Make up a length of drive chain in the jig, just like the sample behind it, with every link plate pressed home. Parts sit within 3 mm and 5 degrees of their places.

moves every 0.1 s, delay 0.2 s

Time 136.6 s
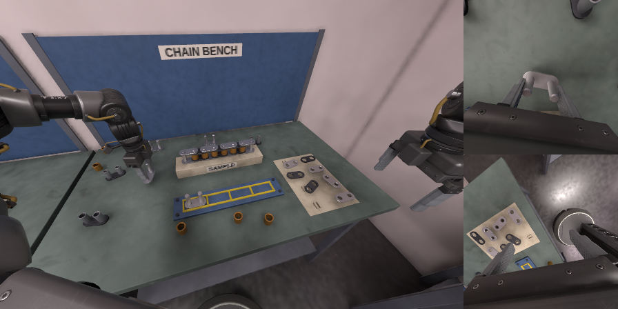C541 R598576311500600500496500400110e628495257 L411614363500600500498500600060e373526320

L528473477e506481497
L529475476500501500500e508482498
L530477478500503500500
L532483484499507500500
L534489491499511500500
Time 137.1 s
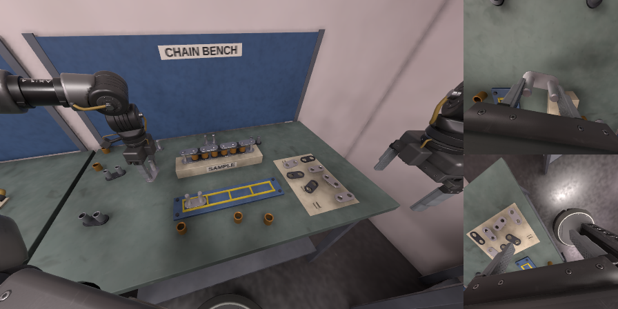C540 R598575311500600500496500400110e628495257 L425601351500600500501500600060e376517318

L536494497499514499500
L536497500500515499500
L535499500500516500500e529491515
L535499500500517500500e530491514
L536499500500517500500e530493513
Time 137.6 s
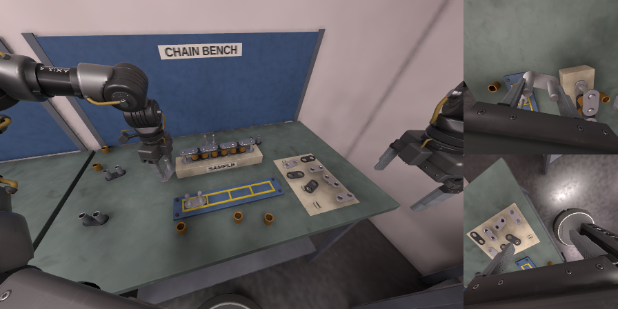C541 R598575311500600500496500400110e628495257 L441599350500600499523501597060e389512325

L536499500500517499500e530495512
L536499500500517499500
L535499500500516500500
L536499500501516500500
L536499499501517500500
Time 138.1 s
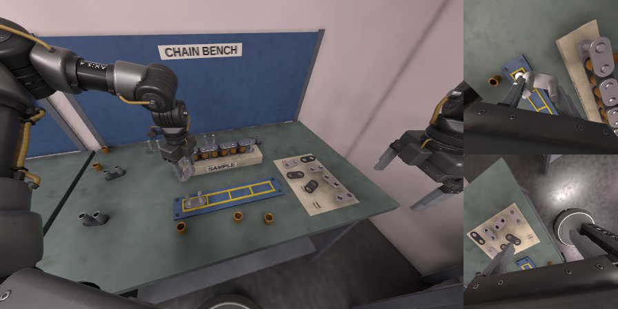C541 R598575311500600500496500400110e628495257 L459599350500600499551501586060e405510331

L536498499500517499500
L535499499500517500500
L535499500500516500500e534496504
L536500500500516500500e535496503
L537501500500516499500e535498503
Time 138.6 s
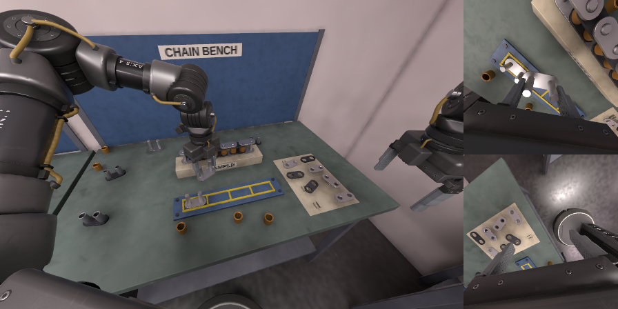C541 R598575311500600500496500400110e628495257 L478599349500600500574501567060e422509335

L539504499500515499500e537502503
L542507499500514500500e541505502
L544509500501512500500e544507501
L546510500501512500500e546508499
L547510499500512500500e546509497
